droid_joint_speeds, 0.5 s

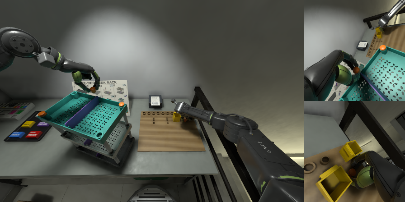R joints 65 24 -94 60 40 -79 114, 592 -265 32, 0 0 -100, 44 -90 0, 33, tips 15 23 124, 23 71 126, 6 71 125, -10 40 66, -21 39 60. L joints 120 67 -99 103 107 -68 -2, 475 268 422, 0 0 -100, -77 64 0, 16, tips 15 -32 124, 24 -64 125, 6 -62 125, -10 -43 56, -22 -42 51. Torso joints 474. Base. Head 0 43. Camera 107 1 688, 73 0 -68, 0 -100 0

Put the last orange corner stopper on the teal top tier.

[-0.01, -0.01, 0.00, -0.01, 0.00, 0.01, 0.00, 0.75, 0.000, 0.008, 0.000, 0.000, -0.014, -0.002, 0.000, -0.009, 0.000, 0.000, 0.000, 0.000, 0.000, 0.000, 0.000, 0.00, 0.00, 0.00, 0.00, 0.00, 0.00, 0.00, 0.99, 0.000, 0.005, 0.002, 0.000, 0.000, 0.000, 0.000, -0.002, 0.002, 0.000, 0.000, 0.000, 0.000, 0.000, 0.000, 0.000, 0.000, 0.000, 0.000, 0.00, 0.00]
